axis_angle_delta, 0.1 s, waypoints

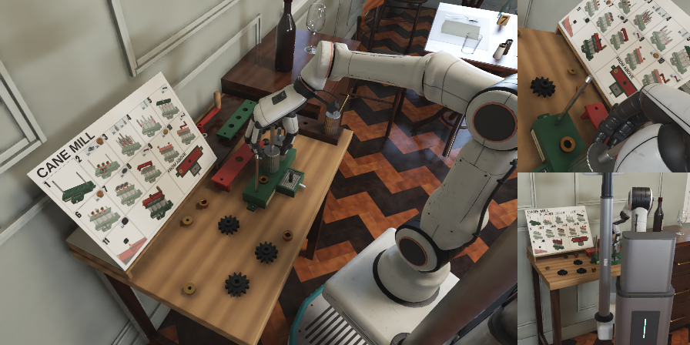R 510 92 117, -1 2 -100, 52 85 1, 38, tips 22 37 176, 34 97 178, 9 96 177, -14 61 79, -31 60 72. Camera -29 578 792, 53 -43 -73, -63 -78 0

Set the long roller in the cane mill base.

position: 0.0 0.0 -0.2; rotation: -0.76 -0.25 -0.60 0.8; gripper: 2.4; thumb: 0.0 1.4 -0.3; index: 0.0 -0.7 -0.1; middle: 0.0 -0.7 -0.2; ring: 0.0 0.0 0.0; little: 0.1 -0.1 0.1
